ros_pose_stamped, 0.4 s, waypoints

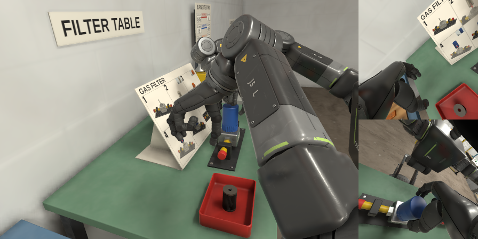R 465 -116 155, 0 0 -100, -97 25 0, 67, tips 15 6 124, 24 87 125, 7 88 125, -10 41 64, -22 40 57. L 479 216 217, 0 0 -100, -100 9 0, 60, tips 15 -10 124, 24 -84 125, 7 -84 125, -10 -40 66, -21 -39 60. Base. Camera 337 622 459, 37 -83 -42, -92 -38 -5
right_pose: {position: {x: 0.4649, y: -0.1164, z: 0.1550}, orientation: {x: -0.612, y: 0.791, z: 0.001, w: 0.002}}
right_gripper: {position: 0.0667}
right_thumb: {thumb_x: 0.0149, thumb_y: 0.0059, thumb_z: 0.1241}
right_index: {index_x: 0.0236, index_y: 0.0874, index_z: 0.1254}
right_middle: {middle_x: 0.0067, middle_y: 0.0877, middle_z: 0.1252}
right_ring: {ring_x: -0.0100, ring_y: 0.0407, ring_z: 0.0637}
right_little: {little_x: -0.0217, little_y: 0.0399, little_z: 0.0571}
left_pose: {position: {x: 0.4787, y: 0.2163, z: 0.2174}, orientation: {x: 0.675, y: -0.738, z: -0.002, w: 0.000}}
left_gripper: {position: 0.0596}
left_thumb: {thumb_x: 0.0152, thumb_y: -0.0096, thumb_z: 0.1242}
left_index: {index_x: 0.0241, index_y: -0.0842, index_z: 0.1254}
left_middle: {middle_x: 0.0067, middle_y: -0.0842, middle_z: 0.1249}
left_ring: {ring_x: -0.0097, ring_y: -0.0405, ring_z: 0.0656}
left_little: {little_x: -0.0214, little_y: -0.0387, little_z: 0.0596}
base: {forward: 0.0000, left: 0.0000, turn_left: 0.000}

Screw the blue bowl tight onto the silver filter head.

right_pose: {position: {x: 0.4653, y: -0.1152, z: 0.1556}, orientation: {x: -0.869, y: 0.494, z: -0.001, w: 0.001}}
right_gripper: {position: 0.0665}
right_thumb: {thumb_x: 0.0149, thumb_y: 0.0059, thumb_z: 0.1240}
right_index: {index_x: 0.0236, index_y: 0.0871, index_z: 0.1254}
right_middle: {middle_x: 0.0068, middle_y: 0.0881, middle_z: 0.1256}
right_ring: {ring_x: -0.0100, ring_y: 0.0406, ring_z: 0.0657}
right_little: {little_x: -0.0217, little_y: 0.0399, little_z: 0.0591}
left_pose: {position: {x: 0.4787, y: 0.2166, z: 0.2173}, orientation: {x: 0.675, y: -0.738, z: -0.002, w: 0.001}}
left_thumb: {thumb_x: 0.0153, thumb_y: -0.0097, thumb_z: 0.1242}
left_index: {index_x: 0.0241, index_y: -0.0844, index_z: 0.1254}
left_middle: {middle_x: 0.0067, middle_y: -0.0843, middle_z: 0.1249}
left_ring: {ring_x: -0.0098, ring_y: -0.0407, ring_z: 0.0651}
left_little: {little_x: -0.0210, little_y: -0.0392, little_z: 0.0593}
base: {forward: 0.0001, left: 0.0002, turn_left: 0.000}
